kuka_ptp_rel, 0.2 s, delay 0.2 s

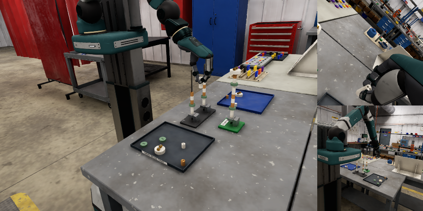R joints -86 41 105 -3 0, 90 595 262, 0 0 -100, 8 100 0, 5, tips 15 35 124, 21 59 125, 4 52 126. Torso joints 827. Base. Camera 679 908 473, -69 -59 -42, -62 78 -8

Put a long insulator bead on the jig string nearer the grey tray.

PTP_REL {A1 0.05, A2 -1.66, A3 0.02, A4 1.63, A5 -0.03}
GRIP(0.0)
